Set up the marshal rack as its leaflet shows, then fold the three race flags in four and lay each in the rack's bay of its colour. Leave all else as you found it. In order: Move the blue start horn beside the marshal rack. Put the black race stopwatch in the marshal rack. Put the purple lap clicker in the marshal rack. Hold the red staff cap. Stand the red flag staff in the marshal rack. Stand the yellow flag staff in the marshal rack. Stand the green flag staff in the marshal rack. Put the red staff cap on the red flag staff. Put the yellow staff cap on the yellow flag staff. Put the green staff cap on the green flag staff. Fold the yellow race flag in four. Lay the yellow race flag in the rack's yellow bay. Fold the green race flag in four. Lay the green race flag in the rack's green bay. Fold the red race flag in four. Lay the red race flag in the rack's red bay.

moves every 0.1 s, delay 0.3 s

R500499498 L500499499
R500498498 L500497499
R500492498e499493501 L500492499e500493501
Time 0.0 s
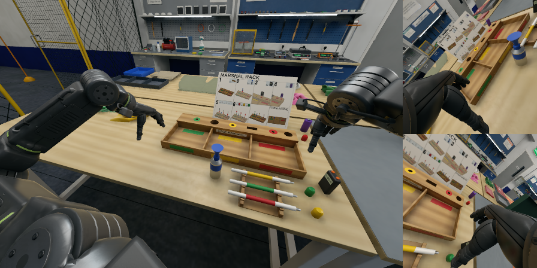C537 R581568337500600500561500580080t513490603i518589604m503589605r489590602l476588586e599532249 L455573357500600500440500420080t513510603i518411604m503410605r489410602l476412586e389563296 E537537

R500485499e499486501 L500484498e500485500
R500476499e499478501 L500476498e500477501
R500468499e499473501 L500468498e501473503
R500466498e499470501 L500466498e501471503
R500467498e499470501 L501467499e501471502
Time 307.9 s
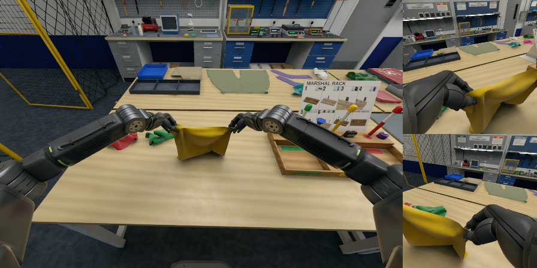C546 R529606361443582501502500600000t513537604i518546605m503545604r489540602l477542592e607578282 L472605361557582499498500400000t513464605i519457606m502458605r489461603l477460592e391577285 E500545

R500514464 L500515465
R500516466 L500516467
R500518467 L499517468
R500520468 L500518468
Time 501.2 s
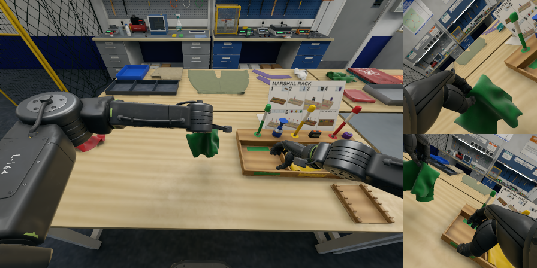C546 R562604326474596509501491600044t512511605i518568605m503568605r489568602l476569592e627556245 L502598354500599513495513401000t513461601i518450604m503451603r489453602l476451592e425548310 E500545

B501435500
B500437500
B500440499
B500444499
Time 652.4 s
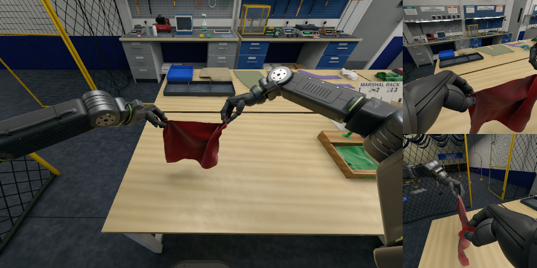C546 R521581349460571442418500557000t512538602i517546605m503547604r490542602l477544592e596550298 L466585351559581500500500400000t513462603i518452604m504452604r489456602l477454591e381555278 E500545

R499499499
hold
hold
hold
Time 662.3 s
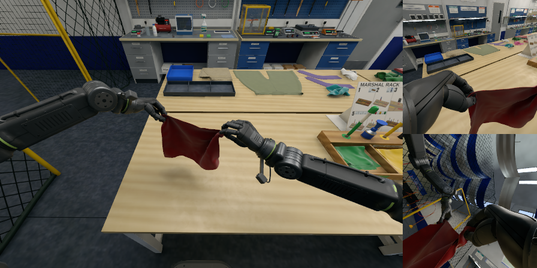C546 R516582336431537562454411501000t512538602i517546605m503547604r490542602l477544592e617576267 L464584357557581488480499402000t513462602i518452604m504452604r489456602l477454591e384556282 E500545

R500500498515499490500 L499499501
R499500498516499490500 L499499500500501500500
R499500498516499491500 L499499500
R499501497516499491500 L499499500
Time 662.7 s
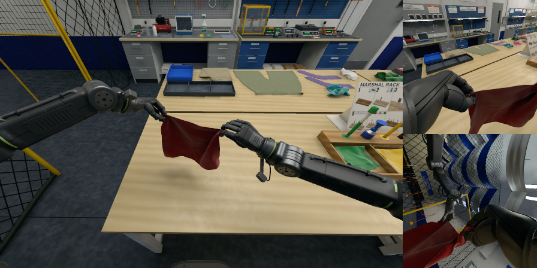C546 R516582336434532568444419484000t512538602i517546605m503547604r490542602l477544592e618575267 L464584358557581487480499402000t513462602i518452604m504452604r489456602l477454591e384556283 E500545

R500501498516499491500
R500500498516499490500 L499499500500501500500
R500500498516499490500 L499499500
R500499497516499490500 L499499501
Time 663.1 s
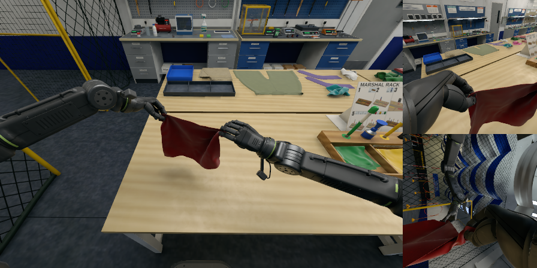C546 R516583335436527572437428471000t512538602i517546605m503547604r490542602l477544592e618574268 L464584358557581487479499402000t513462602i518452604m504452604r489456602l477454591e385556283 E500545

R500499498516499491500 L500499500501501500500
R500500498516498491500 L500499500
R500500498516498490500 L500498500
R500501498516498490500 L499498501500501500500
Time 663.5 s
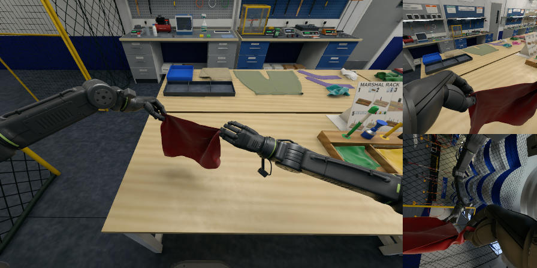C546 R516582335438521575431441459000t512538602i517546605m503547604r490542602l477544592e618572268 L463584359557581486478499402000t513462602i518452604m504452604r489456602l477454591e385556283 E500545

R500500499515499491500e500492504
R500501499511499493500
hold
hold
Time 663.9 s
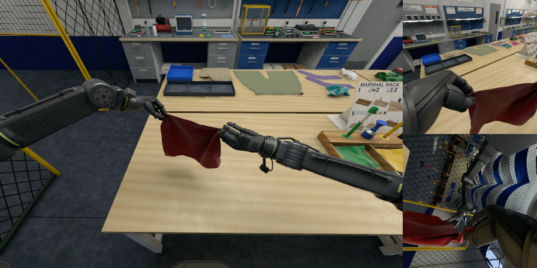C546 R516583335438514577426457449000t512538602i517546605m503547604r490542602l477544592e618570269 L463583359557581486477499403000t513462602i518452604m504452604r489456602l477454591e385556284 E500545

hold
hold
hold
hold
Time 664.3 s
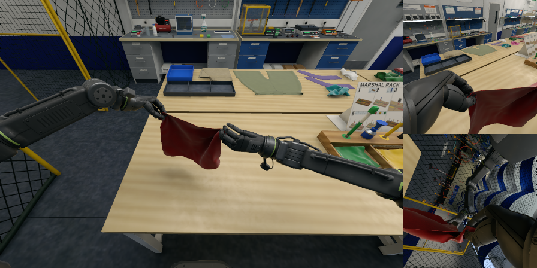C546 R517583335438512578425462446000t512538602i517546605m503547604r490542602l477544592e618569270 L463584359557581486477499403000t513462602i518452604m504452604r489456602l477454591e385556284 E500545

hold
hold
hold
hold
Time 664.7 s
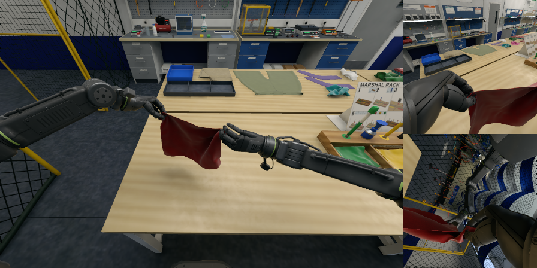C546 R517583335438512578425462446000t512538602i517546605m503547604r490542602l477544592e618569270 L463584359557581486477499403000t513462602i518452604m504452604r489456602l477454591e385556284 E500545

hold
hold
hold
hold
hold
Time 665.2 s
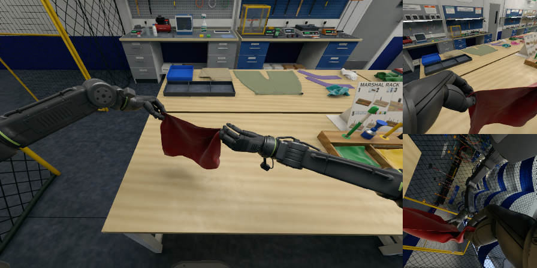C546 R516583335438512578425462446000t512538602i517546605m503547604r490542602l477544592e618569270 L463584359557581486477499403000t513462602i518452604m504452604r489456602l477454591e385556284 E500545

hold
hold
hold
hold
hold
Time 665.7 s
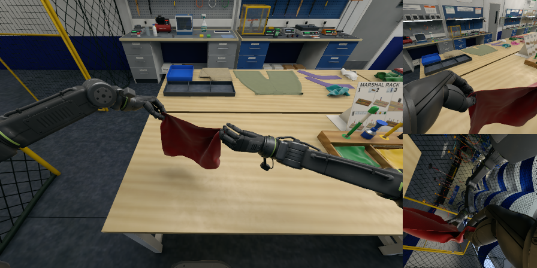C546 R516583335438512578425462446000t512538602i517546605m503547604r490542602l477544592e618569270 L463584359557581486477499403000t513462602i518452604m504452604r489456602l477454591e385556284 E500545

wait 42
R500499499506500497500
R500499499511499495500 L500499499500501500500
R500499499515499492500 L499499500
R500500499516499491500
R499500499516499490500 L499499500500501500500
R499500499516499490500 L499499500
R500500499516498490500
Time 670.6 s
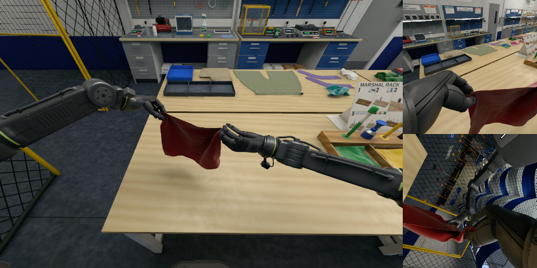C546 R516583335438506578423475441000t512538602i517546605m503547604r490542602l477544592e618568270 L463583359557581485476499403000t513462602i518452604m504452604r489456602l477454591e385556284 E500545

R501500499516498490500
R501500499517498490500
R500500499518498490500 L500499498
R500500499519498490500
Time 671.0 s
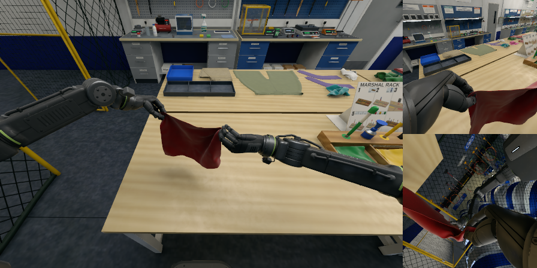C546 R516583335437499578422494437000t512538602i517546605m503547604r490542602l477544592e618567271 L463583360557581485475499403000t513462602i518452604m504452604r489456602l477454591e385557284 E500545

R500501499519498490500 L499498498500499500500
R500501499519498490500 L499498498
R501500500518498490500
R500500500518498490500 L499499497500499500500
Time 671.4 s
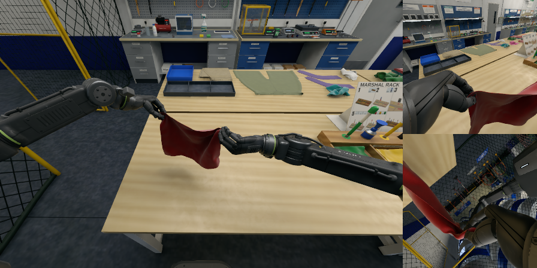C546 R516583335435492576424513436000t512538602i517546605m503547604r490542602l477544592e618565271 L463583359557581485475499403000t513462602i518452604m504452604r489456602l477454591e385556284 E500545

R500500500518498490500
R500500499519498490500
R500500499519498490500 L499499498
R501500499519498490500 L499499498500499500500
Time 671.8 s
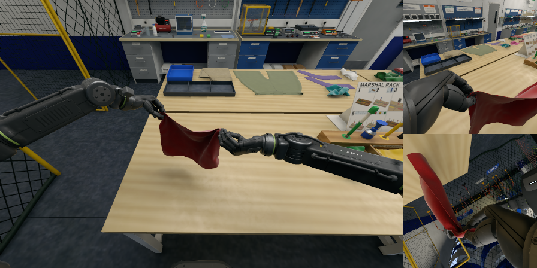C546 R516583336432484572428534439000t512538602i517546605m503547604r490542602l477544592e618564271 L462583359557581485476499403000t513462602i518452604m504452604r489456602l477454591e385556283 E500545

R501500500519498490500 L499499497
R501500500519497490500
R501500500519497490500 L499499497
R500500500519497490500 L499499498501499500500
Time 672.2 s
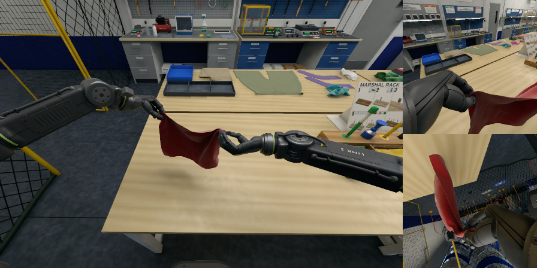C546 R516582336428477566434553447000t512538602i517546605m503547604r490542602l477544592e618563272 L462583359557581486477499403000t513462602i518452604m504452604r489456602l477454591e384556283 E500545

R500500499518498490500
R500500499518498490500e499492503
R500499500519498490500 L499500498500499500500
R500500500519497490500
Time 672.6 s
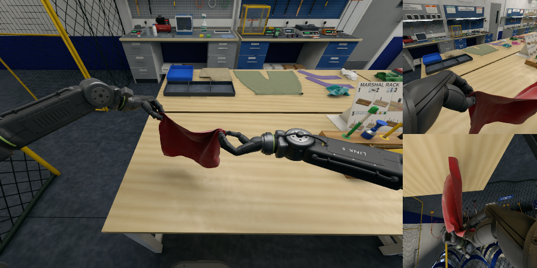C546 R517583336424472558442570458000t512538602i517546605m503547604r490542602l477544592e618561272 L462583358557581486478499402000t513462602i518452604m504452604r489456602l477454591e384556282 E500545

R500500501519497490500
R501500501518497490500 L499499498
R501499500518497489500 L499499498500499500500
R501499500518497489500 L499498497
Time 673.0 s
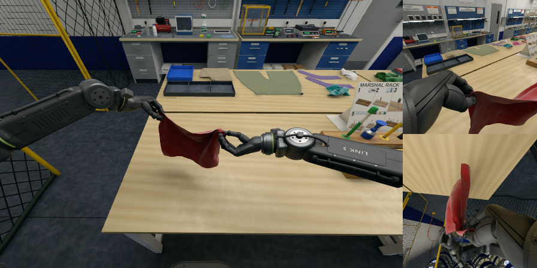C546 R516583336418469549453584474000t512538602i517546605m503547604r490542602l477544592e618559273 L462583358557581487479499402000t513462602i518452604m504452604r489456602l477454591e384556282 E500545

R500499499519497490500
R500499499519497490500 L499499497
R500499499519497490500 L499499498500499500500
R500499500518497490500 L499499498
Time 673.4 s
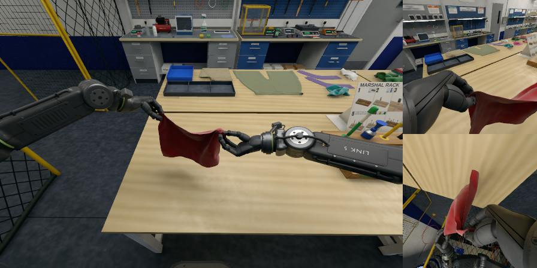C546 R516583336414470541463592489000t512538602i517546605m503547604r490542602l477544592e618557273 L461583358557581488480499402000t513462602i518452604m504452604r489456602l477454591e383556282 E500545

R500498500518497490500
R501498500518497490500 L500500497
R501498500518497489500
R501498500518497489500e498484503 L499500497500499500500
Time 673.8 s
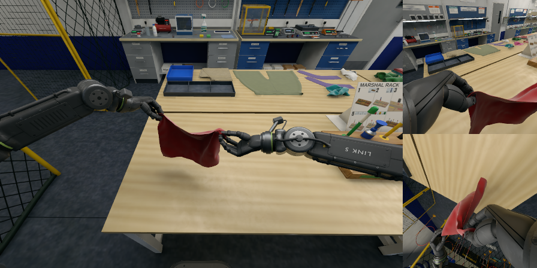C546 R516583336409472532473596507000t512538602i517546605m503547604r490542602l477544592e618555273 L461583358557581488481499402000t513462602i518452604m504452604r489456602l477454591e383556281 E500545

R500498500517497490500 L499499498e499497499
R500498500513498493500
hold
hold
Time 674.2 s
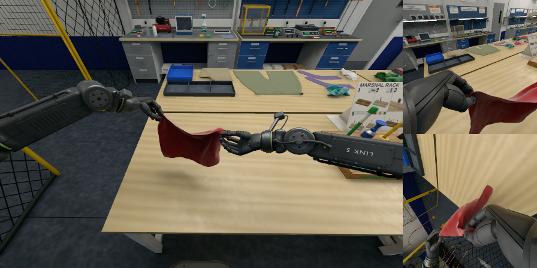C546 R516582336406477524484595526000t512538602i517546605m503547604r490542602l477544592e618550274 L461583357558581488481499402000t513462602i518452604m504452604r489456602l477454591e383556281 E500545

hold
hold
hold
hold
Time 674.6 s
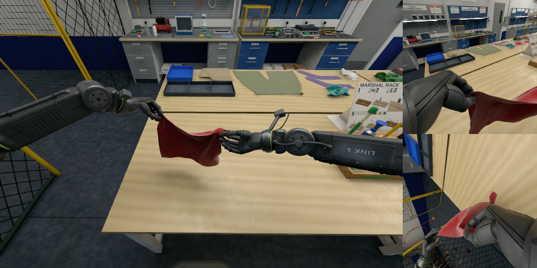C546 R516582336404480521488593534000t512538602i517546605m503547604r490542602l477544592e617549274 L461583357558581488481499402000t513462602i518452604m504452604r489456602l477454591e383555281 E500545

hold
R501500499506498495500 L500499498
R502500500511496491500 L500499497500499500500
R503499501515494488500 L500499496
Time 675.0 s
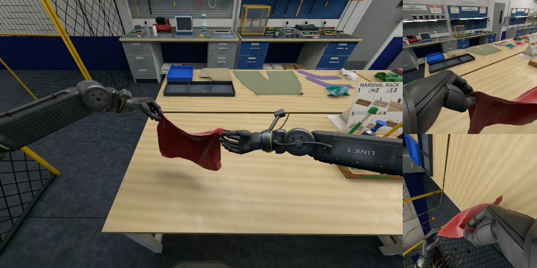C546 R516582336404480521488593534000t512538602i517546605m503547604r490542602l477544592e617549274 L461583357558581489481499402000t513462602i518452604m504452604r489456602l477454591e383555281 E500545

R504498502516494486500 L500499495500498500500
R504498503517493486500 L500499495
R504498503517493485500 L500499495500498500500
R503498504516493485500 L501499496
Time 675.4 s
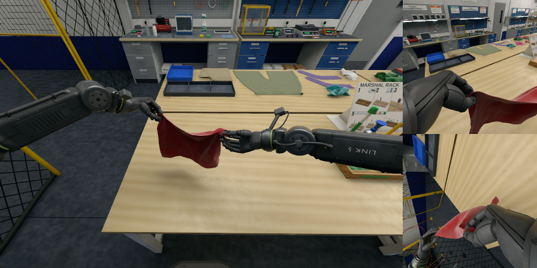C546 R517583336402487515494590543000t512538602i517546605m503547604r490542602l477544592e617546275 L461583357558581489482499402000t513462602i518452604m504452604r489456602l477454591e382555280 E500545

R503498504516493485500 L501499496
R503498503516493485500 L501499496500499500500
R503498502516493486500e499496501 L501499496500498500500
R503498502516493485500 L501499495
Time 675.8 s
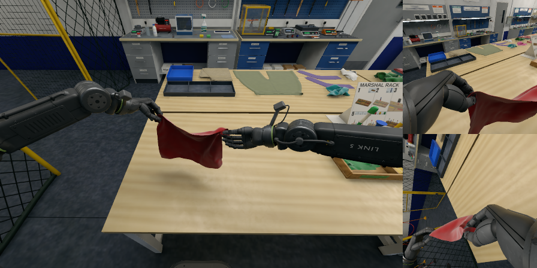C546 R518583337400501506504581559000t512538602i517546605m503547604r490542602l477544592e616543275 L461583356558581490484499401000t513462602i518452604m504452604r489456602l477454591e382555279 E500545

R503498502516493485500 L501500495500498500500
R503498502515493485500 L500500494
R503498501515493485500 L500499495500498500500
R502498501515492485500 L499499495
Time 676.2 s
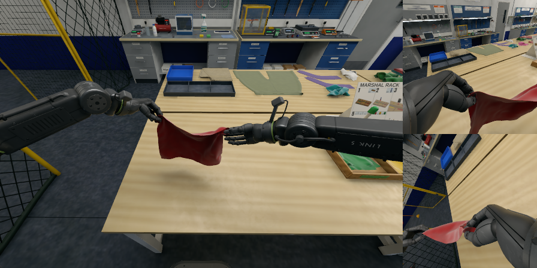C546 R519583338401517499511568573000t512538602i517546605m503547604r490542602l477544592e616541275 L461583355558581491486499401000t513462602i518452604m504452604r489456602l477454591e381555279 E500545

R502498501515492485500 L500499495500498500500
R502498502514492485500 L500499495
R502498502514492485500 L501500495
R502497502514492485500 L501500495500498500500
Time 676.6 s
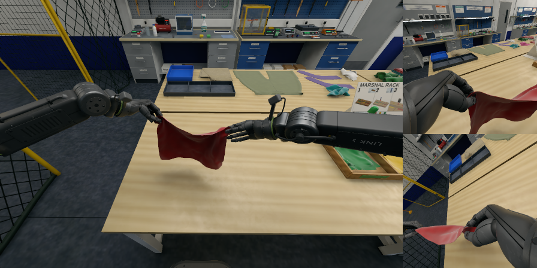C546 R520583339407535495515550585000t512538602i517546605m503547604r490542602l477544592e615539276 L461583353558581492488499401000t513462602i518452604m504452604r489456602l477454591e381555278 E500545

R502498502514492485500 L501500495
R502498502514492485500 L501499495
R503498502513492485500 L501499495500499500500
R503498501513492485500e494488503 L501499496501498500500
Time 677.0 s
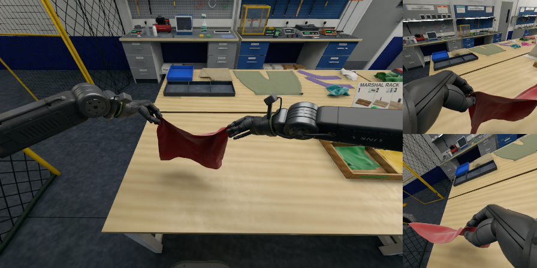C546 R521583340413549494514536592000t512538602i517546605m503547604r490542602l477544592e614537277 L461583352558581493489499401000t513462602i518452604m504452604r489456602l477454591e380555277 E500545

R503499501513493485500 L501499496
R502499501513492484500 L501499495500498500500
R502498501513492484500 L501500495
R502498501512492484500 L501500495500498500500
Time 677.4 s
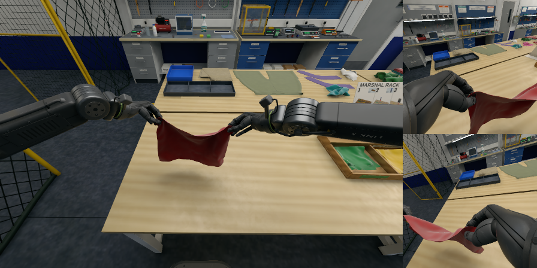C546 R522583341423564495510521597000t511538602i517546605m503547604r490542602l477544592e613534277 L461583351559581494491499400000t513462602i518452604m504452604r489456602l477454591e380555276 E500545

R502499501511493485500 L501500496
R501499501508495489500
hold
hold
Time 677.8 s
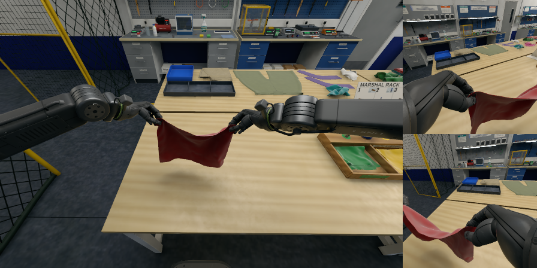C546 R523583342436577498504506600000t511538602i517546605m503547604r490542602l477544592e612531278 L462583350559581495493499400000t513462602i518452604m504452604r489456602l477454591e380554276 E500545

hold
hold
hold
hold
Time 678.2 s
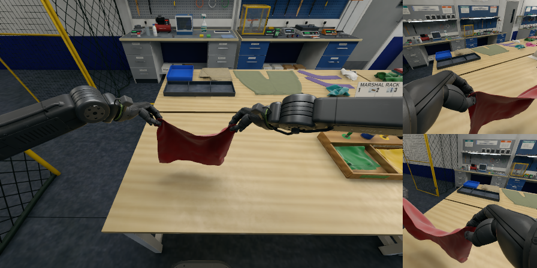C546 R524583342442581501501500600000t511538602i517546605m503547604r490542602l477544592e611530279 L462583350559581496494499400000t513462602i518452604m504452604r489456602l477454591e379554276 E500545

hold
hold
hold
hold
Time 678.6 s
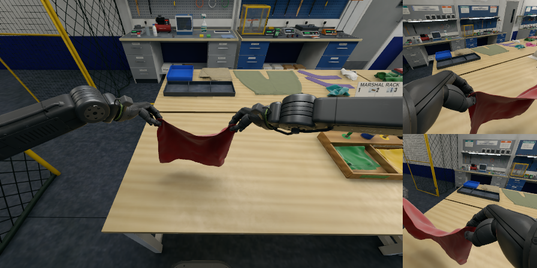C546 R524583342442581501501500600000t511538602i517546605m503547604r490542602l477544592e611530279 L462583350559581496494499400000t513462602i518452604m504452604r489456602l477454591e379554276 E500545

hold
hold
hold
hold
hold
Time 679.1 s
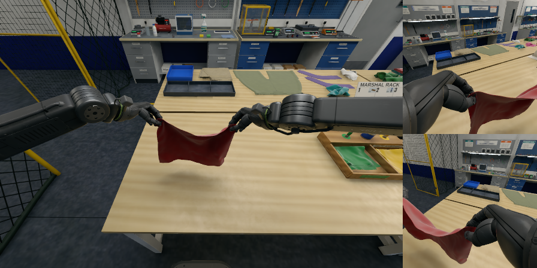C546 R524583342442581501501500600000t512538602i517546605m503547604r490542602l477544592e611530279 L462583350559581496494499400000t513462602i518452604m504452604r489456602l477454591e379554276 E500545

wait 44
R501500499 L500500498
R503501499500500499500 L499500496500499501500
R505501500500500498500e502505500 L499501494500499502500
R506502500e503506499 L499501493500498503500
R506502499500500497500e504507499 L499502492501498503500
R507503499500500497500 L499502492500498503500
R506503499500500497500 L499503492500498503500
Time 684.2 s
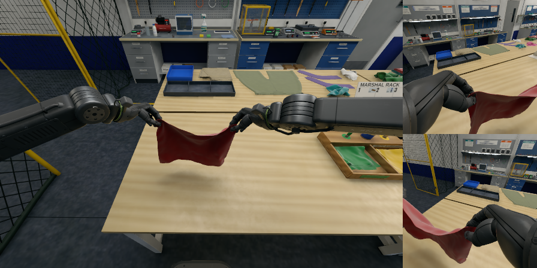C546 R525583342443582500501500600000t512538602i517546605m503547604r490542602l477544592e612531278 L461583349557582496495499400000t513462602i518452604m504452604r489456602l477454591e379554275 E500545

R506503499500500497500 L498503491500499503500
R506503500500500497500 L498503491501499504500
R506503500500500497500 L498503492500499503500
R506503499500500497500 L499503492500498503500
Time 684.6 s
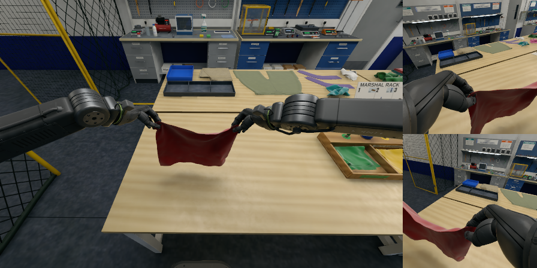C546 R527585342446584500501500600000t512538602i517546605m503547604r490542602l477544592e612533278 L461585346554584498497500400000t513462602i518452604m504452604r489456602l477454591e378554274 E500545

R507503499500499497500 L499503493500498503500
R506503499 L499503493500498503500
R505502500500500498500 L500502493500499503500
L500501495
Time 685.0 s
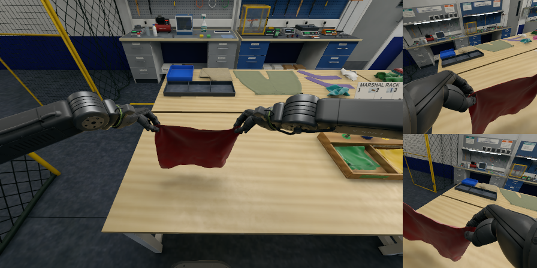C546 R529586343448586500501500600000t512538602i517546605m503547604r490542602l477544592e613533277 L460586345552585499499500400000t513462602i518452604m504452604r489456602l477454591e378554273 E500545

hold
hold
hold
hold
